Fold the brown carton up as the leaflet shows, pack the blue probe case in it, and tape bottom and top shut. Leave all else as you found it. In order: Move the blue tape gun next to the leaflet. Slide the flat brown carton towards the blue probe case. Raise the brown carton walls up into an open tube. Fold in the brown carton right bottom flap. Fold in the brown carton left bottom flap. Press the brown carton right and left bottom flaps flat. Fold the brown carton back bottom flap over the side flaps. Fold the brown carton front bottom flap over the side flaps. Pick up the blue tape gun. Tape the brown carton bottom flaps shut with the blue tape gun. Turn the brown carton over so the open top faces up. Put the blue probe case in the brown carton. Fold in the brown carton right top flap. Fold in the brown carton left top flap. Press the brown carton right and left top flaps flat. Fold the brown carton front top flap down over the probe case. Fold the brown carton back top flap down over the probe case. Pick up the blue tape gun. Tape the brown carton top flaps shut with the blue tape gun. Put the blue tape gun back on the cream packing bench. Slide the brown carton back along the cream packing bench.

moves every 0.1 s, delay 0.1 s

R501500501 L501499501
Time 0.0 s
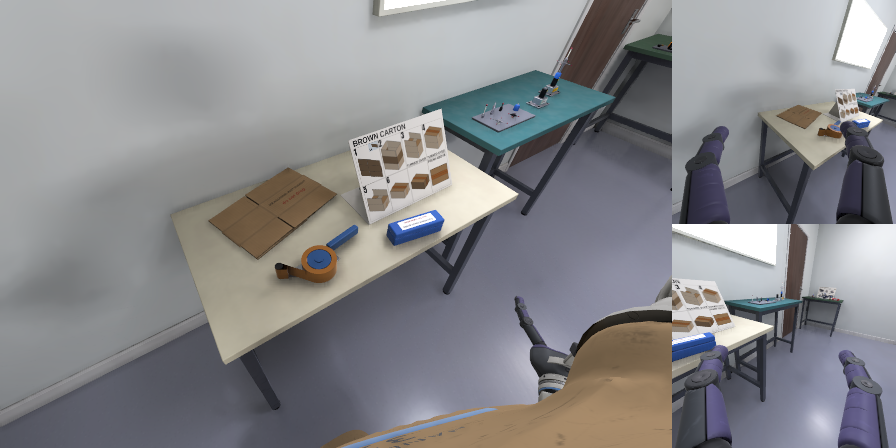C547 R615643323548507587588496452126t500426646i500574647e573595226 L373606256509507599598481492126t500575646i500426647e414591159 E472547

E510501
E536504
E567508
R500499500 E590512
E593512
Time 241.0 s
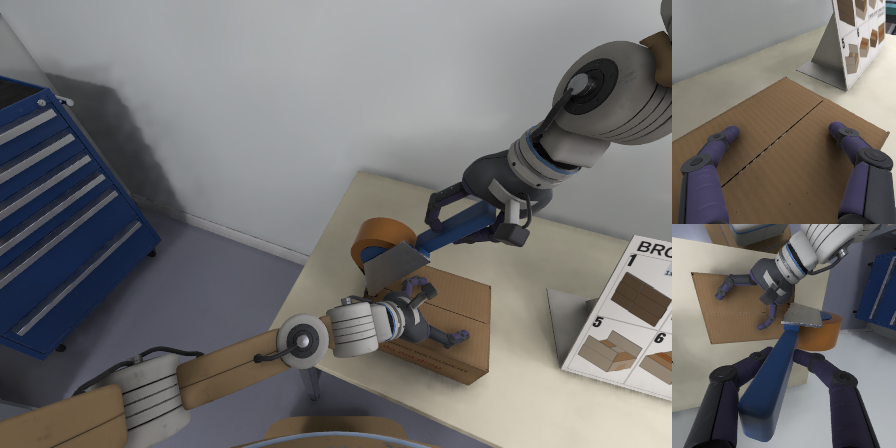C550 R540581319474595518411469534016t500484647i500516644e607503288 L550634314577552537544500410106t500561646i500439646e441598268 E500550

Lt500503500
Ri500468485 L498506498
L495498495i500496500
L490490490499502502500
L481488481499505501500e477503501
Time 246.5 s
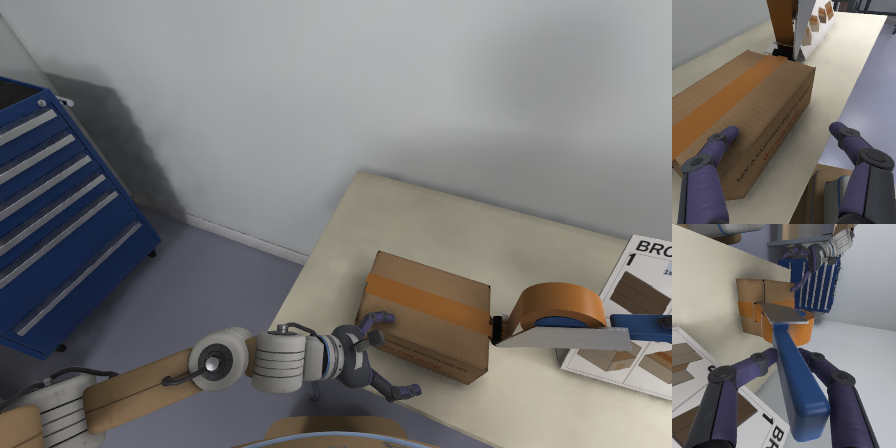C550 R614600289419542540460410515015t500487644i500518648e639540219 L527634294580556521523504403106t500561646i500439647e415601263 E500550

R495509501t500520490
R496513499
R496514499 Li500505502
R497514500
R497507500
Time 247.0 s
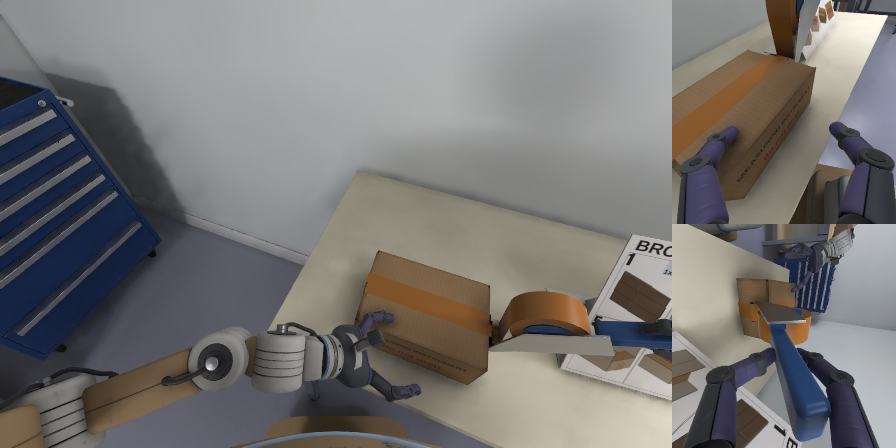C550 R612607290417539541464408514015t500485644i500517647e639542222 L527634294580556521523504403106t500561646i500439646e415601263 E500550

R497500499
R497497499
hold
R496495500
R492491502500500500500
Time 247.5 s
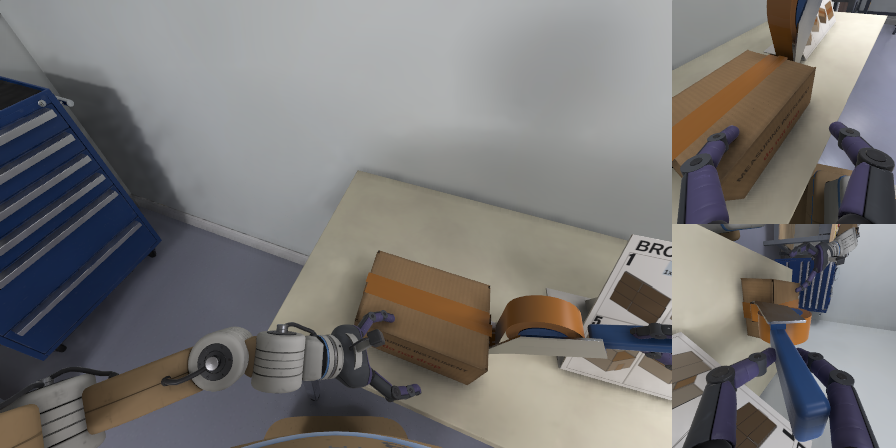C550 R612610290418539541463408514015t500485644i500517647e639543223 L527634294580556521523504403106t500561646i500439647e415601263 E500550

R487487503498500497500
R485485504498500495500
R485484504498500495500t500521490i500467481
R486484505497500495500
R487485505498500495500
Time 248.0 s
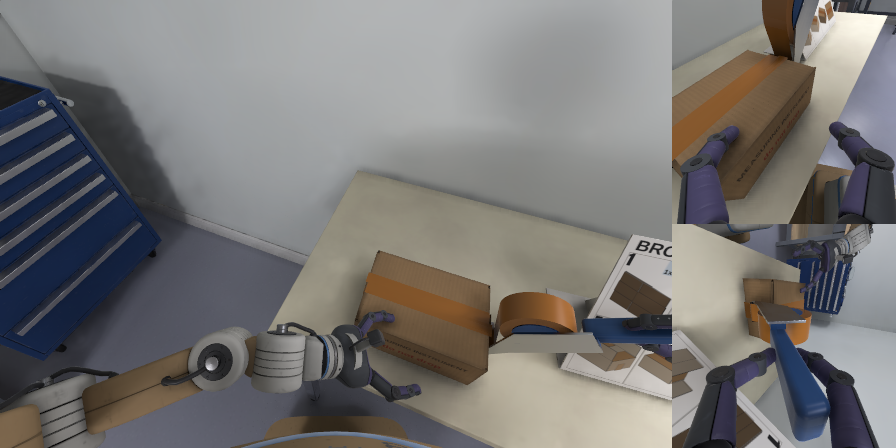C550 R608605292423550539454413518015t500485644i500517647e639542217 L527634294580556521523504403106t500561646i500439647e415601263 E500550

R487486505498500495500e498504496
R488487504498500495500
R492491502
R496495500500500501500
hold
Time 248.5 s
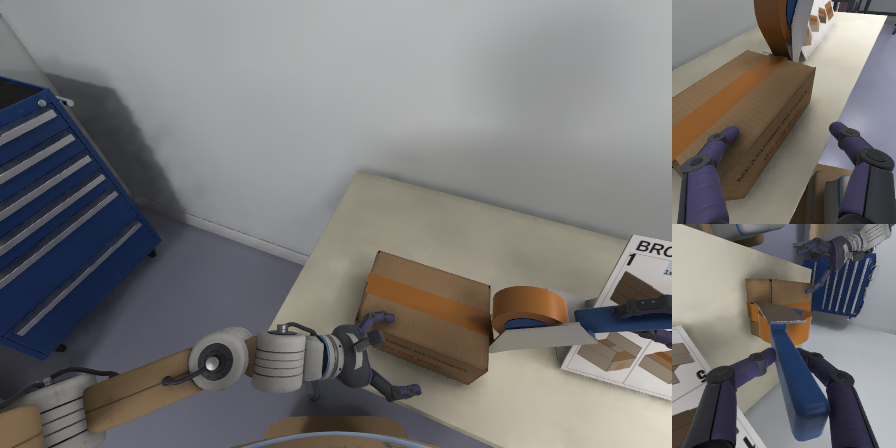C550 R603600294430561536443421522015t500485644i500517647e638543215 L527634294580556521522504403106t500561646i500439647e416601263 E500550

Rt500521491
hold
hold
R493494502500500498500
R488490504498500495500i500466480
R491492503
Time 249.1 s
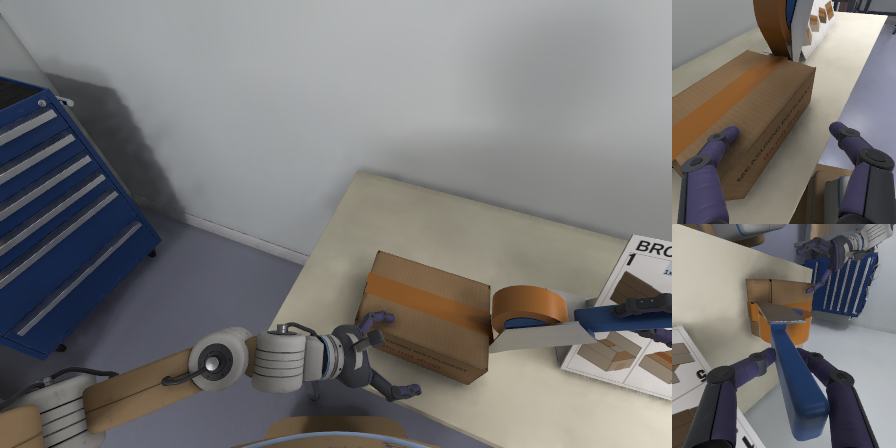C550 R601598295432564536440424523015t500485644i500517647e638542216 L527634294580556521523504403106t500561646i500439647e415601263 E500550

hold
R498498499501500502500
R498498499
Rt500520492
Le502497507
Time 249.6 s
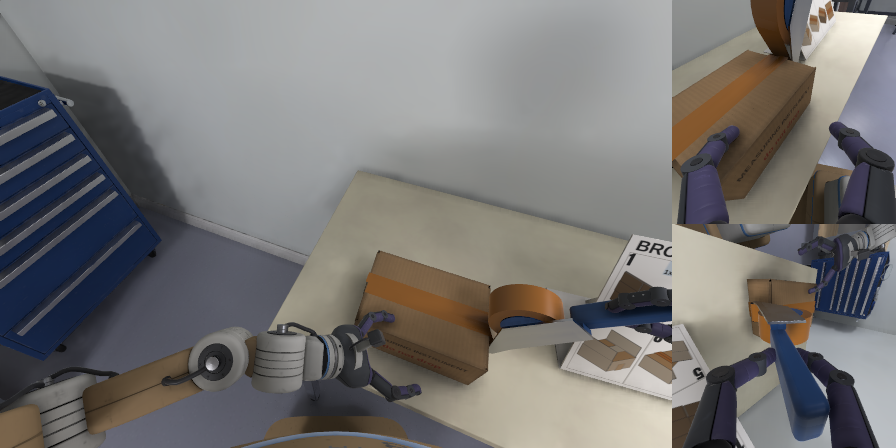C550 R600598295434566535438425525015t500485644i500517647e638542216 L527634294580556521523504403106t500561646i500439647e415601263 E500550

L499508499e499492516
Le497487524
Li500506501e498484528
Ri500465479 L499508499e499483528
R500498499 L499507499i500506502e500483527
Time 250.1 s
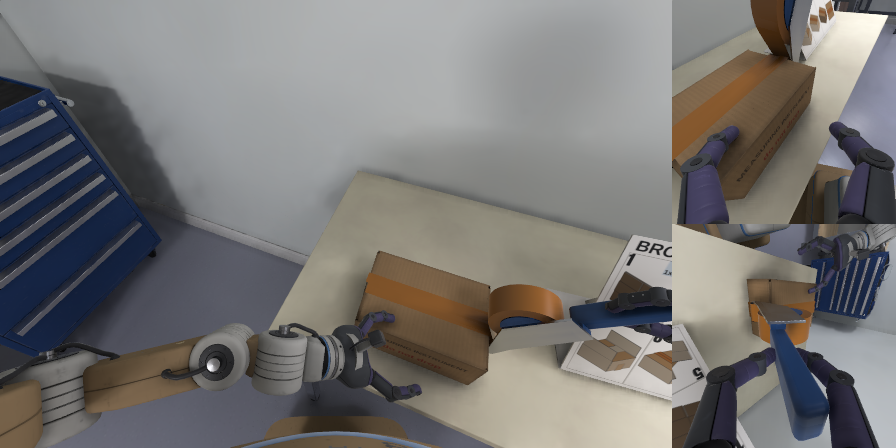C550 R600598295434566535438425524015t500484644i500517647e638542216 L527635294580556521523504403107t500561646i500439646e414596271 E500550

R510499495500500501500 L497498496e499486520
R522500490 L496489492
R529498486 L498487481496500499500
R529495485 L500492469498499498500i500499499
R523494488501500502500 L503503466499499498500i500496498
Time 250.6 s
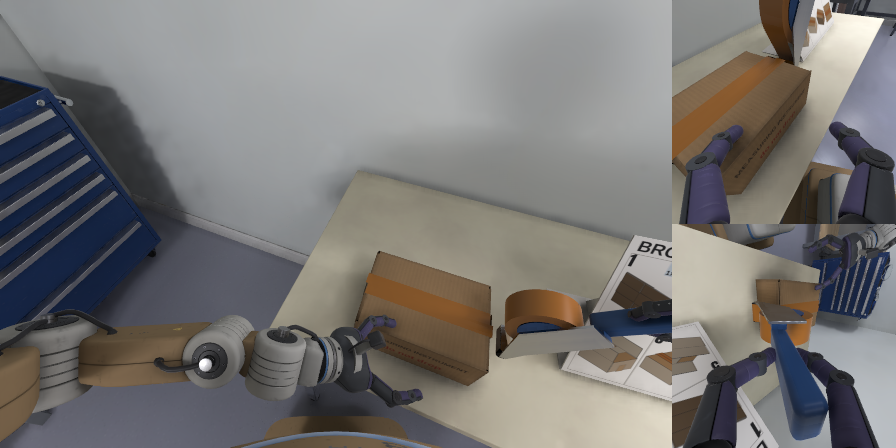C550 R608598291434566535438425525015t500485644i500517647e638541214 L526631289580557519523501403102t500561646i500443648e412591277 E500550

R516494492501500503500 L507514471500499498500e507515479
R509495495e502492505 L514525481501498497500e515515480
R504497498 L518532491501498497500i500498500
R500498498 L516524501
R499497498 L511513509
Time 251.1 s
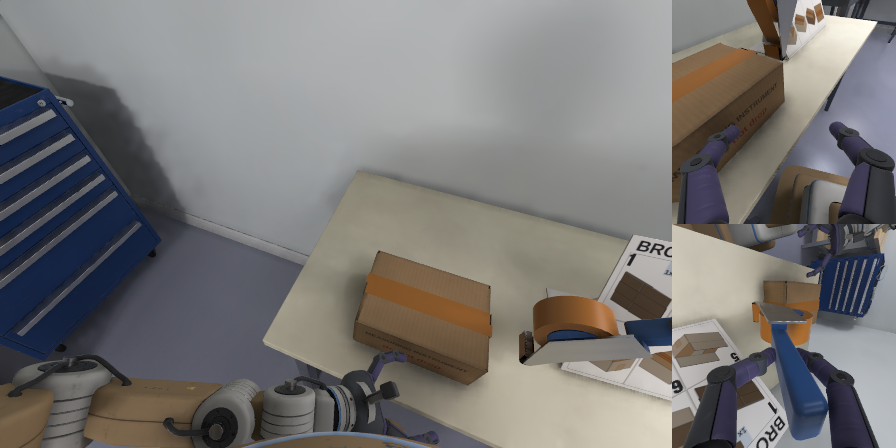C550 R616597288432565535440424524015t500485644i500517647e638538215 L532641277581554521525500403105t500562646i500440646e417599266 E500550

R499497498 L509505516500500499500
R499497499t500519492i500465478 L509502521
R500497499501500502500 L510500525
L510499528
R499498499 L511498529e517491516
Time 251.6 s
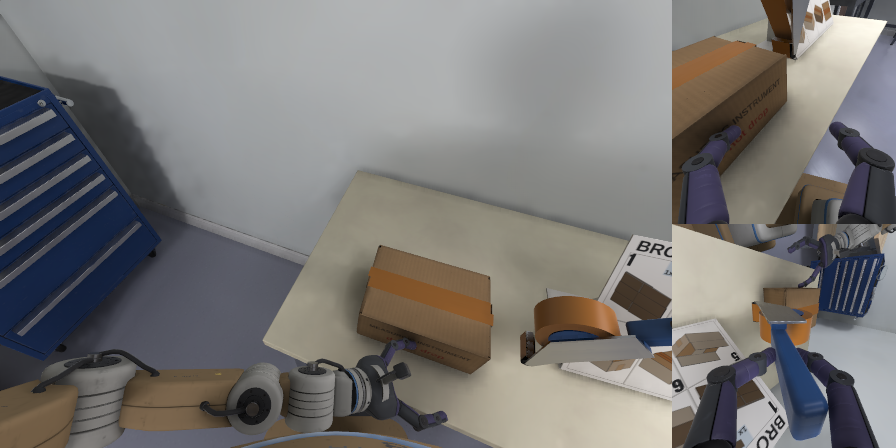C550 R617596288432565535440424524015t500485644i500517647e638537215 L538645287582553521525500403104t500562646i500441647e424598269 E500550

L511498529i500497499e518490516
L510499529e519490514
L510499528e519490513
L510498528i500496499e521490512
L511498528e522489511
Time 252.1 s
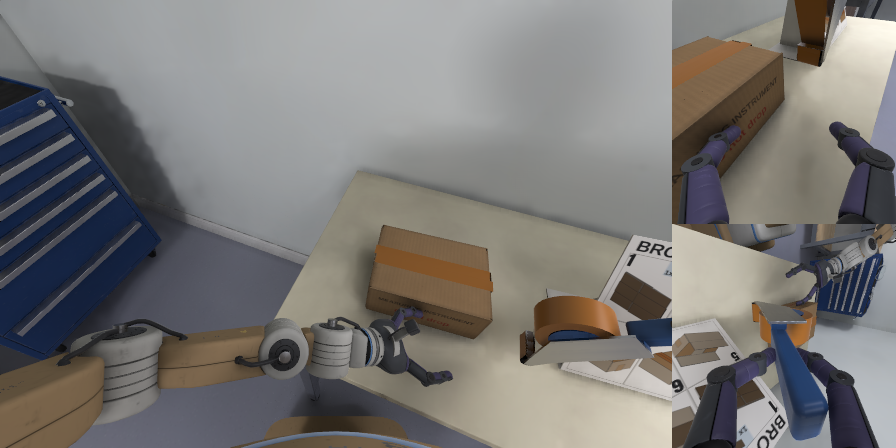C550 R617596288432564535440424524015t500485644i500517647e638538215 L545645303582553521525500403105t500562646i500440647e433594277 E500550

Rt500519493i500464477 L511498528e524488510
L510498526e524487508
L507498522e522487507
L505498516i500497500e518489506
L502498508e511493504
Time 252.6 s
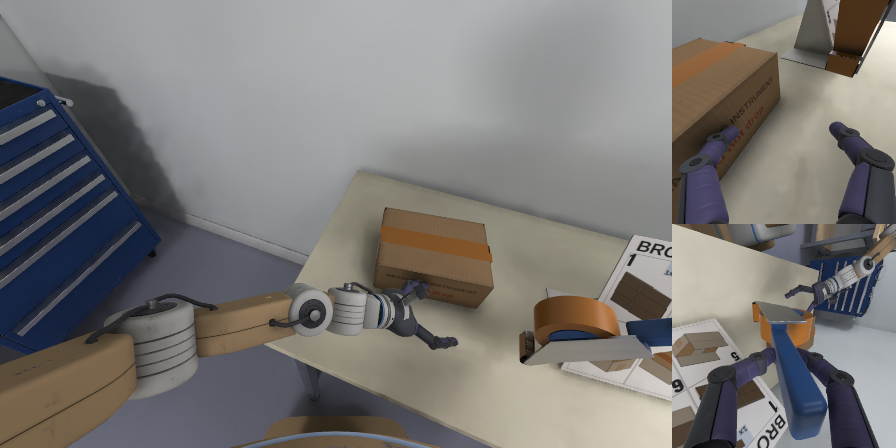C550 R617597288432564535440424524015t500485645i500517647e638538214 L551645317582553521525500403106t500562646i500439646e444587281 E500550

Le505497502
hold
L499499499i500499500
hold
hold
hold
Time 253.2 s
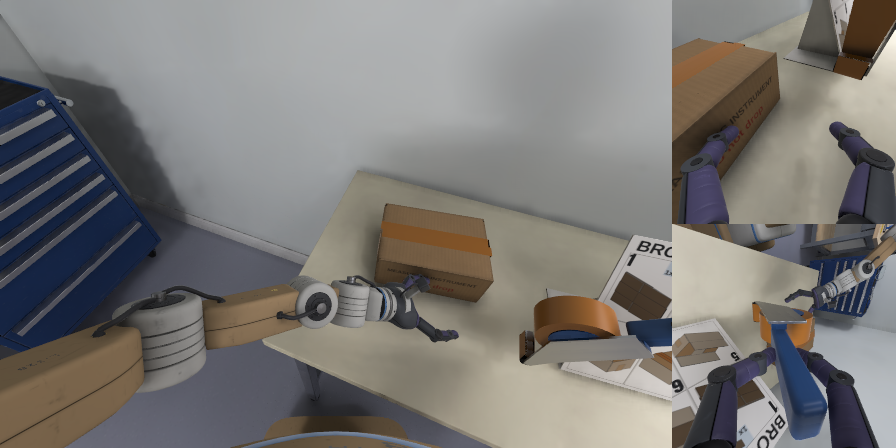C550 R617596288432564535440424524015t500485645i500517647e638538214 L552645319582553522525500403107t500562646i500438647e446586282 E500550

hold
R498497498
R497497498 Li500499499
Li500500499
hold
Li500501500
hold
Rt500518493i500464476 L497496494
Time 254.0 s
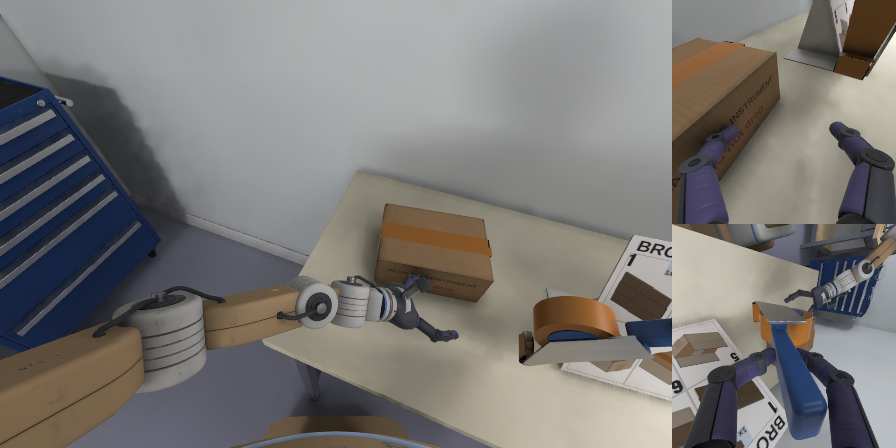C550 R616596287432564535440424524015t500485645i500517647e638538214 L551645319582553521525500403107t500562646i500438646e446586282 E500550

L493493483
R495497500 L484489477500499501500
R488498503500499500500 L469486480499497503500e461506501
R477498507500498500500 L456483486498496504500e454501504
R466498513500497499500 L450482491498495505500e453497504
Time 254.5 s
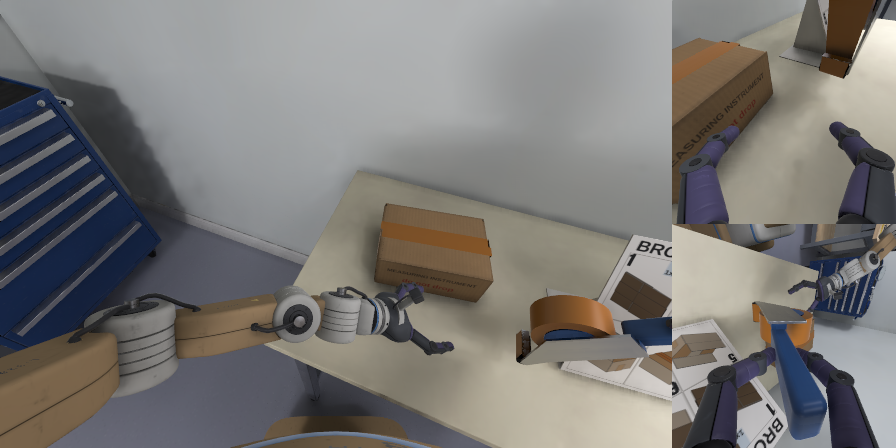C550 R614597288432565535440424524016t500484645i500516647e638538214 L544641312580555523528500404106t500562646i500439646e434589282 E500550

R458499516500497498500 L447482492497495506500
R457499517500498498500 L448482493497496506500
R456499517501498499500 L447481493498496506500
R456499516501497499500 L448482493498495506500e462484502
R456498516500497498500 L448482493497495507500e464479504
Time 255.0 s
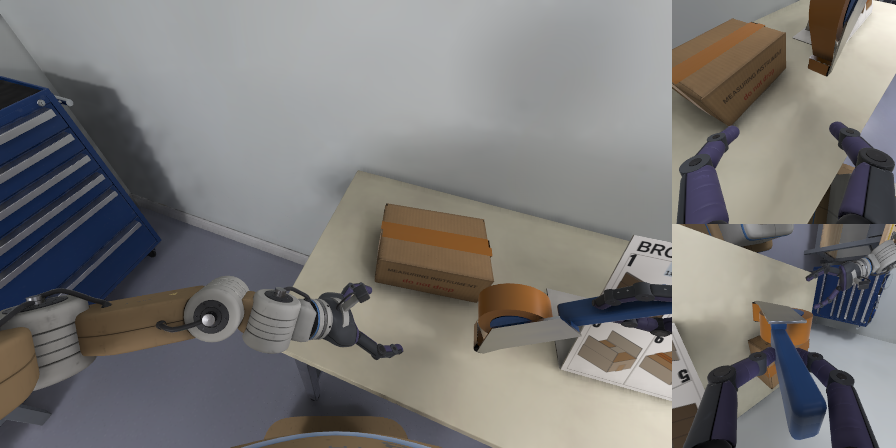C550 R593598297433568530435427521016t500484645i500516647e640539220 L516632308571564528537500407106t500562646i500439646e409586282 E500550

R456498517500497498500 L447482493497495507500e465477502
R461498515501498499500 L454485494498496506500e471478501
R467498512501499499500 L466489495498497504500
R475498509501499500500 L479493496498498503500e490492500
R477499508501499500500 L484493497499498503500e500516485
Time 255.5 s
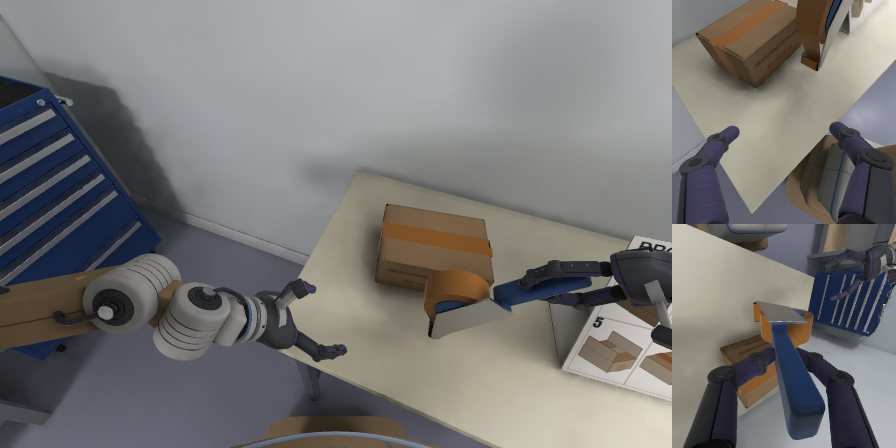C550 R572598306435572526431431518016t500484645i500516647e641536238 L492624305562572531544500410106t500562646i500439646e392576281 E500550

R473499510500498499500 L486495498e504525478
R467499511500497499500i500463475 L489498498499499501500e502515485
R459503513500497498500 L494499500e502505496
R451507513500497498500
R462505509
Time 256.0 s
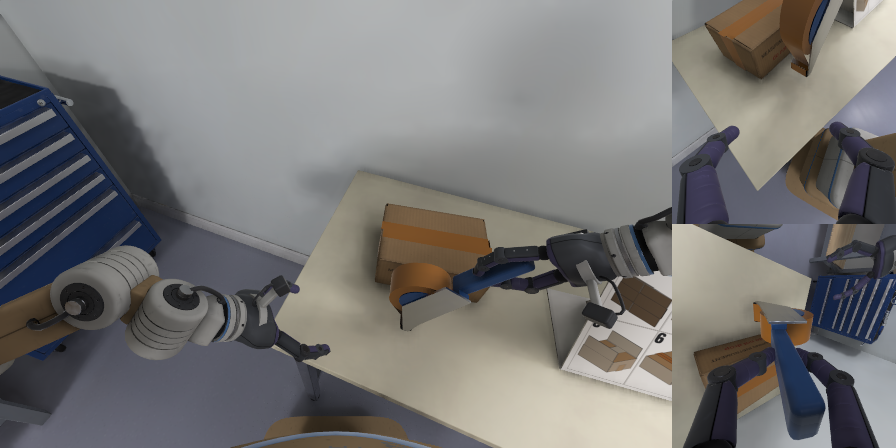C550 R556600312437574523427433516016t500484645i500516647e637532258 L486622304559574531546500411106t500562646i500439646e391582275 E500550

R483500503
hold
hold
R500497499501500501500
hold
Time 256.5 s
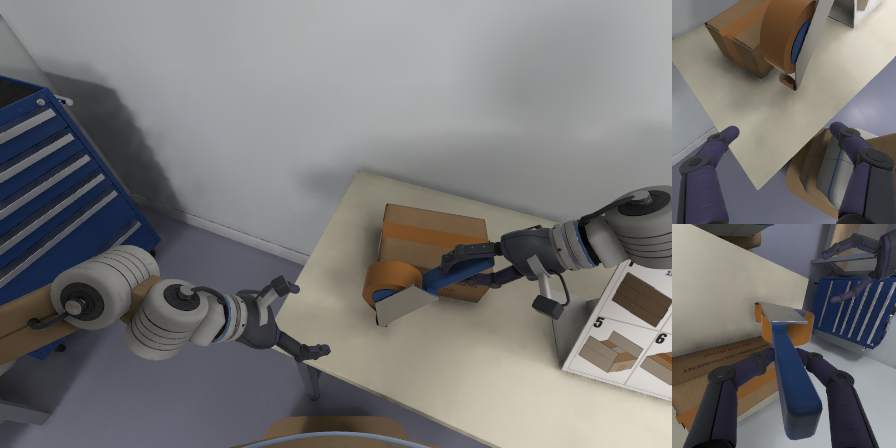C550 R546602314438575522426434515016t500484645i500516647e633532268 L486622304559574531546500411106t500562646i500439646e391582275 E500550

R499500499
R499506499500500500500
R502510499499500499500
R508512497
R514512495e505503492
